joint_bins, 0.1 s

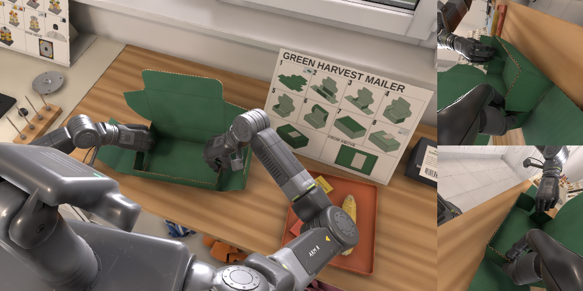R joints 52 33 -51 98 76 -83 -40, 440 -102 831, 0 -13 -99, 1 99 -13, 0, tips 16 39 124, 21 51 126, 5 51 123, -12 46 121, -28 49 109. L joints 40 49 -51 108 66 -44 -61, 495 148 815, 59 -2 -81, 2 100 -1, 0, tips 15 -43 124, 16 -54 125, 7 -45 62, -10 -43 56, -22 -42 51. Torso joints 269. Base. Camera -73 -234 1728, 55 14 -83, 21 -98 -3

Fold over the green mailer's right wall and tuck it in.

128 127 127 123 128 129 125 0 128 128 128 128 128 128 128 128 128 127 130 128 128 128 128 126 129 128 129 124 132 128 0 128 128 128 128 128 128 128 128 128 128 128 128 128 128 128 128 128 128 128
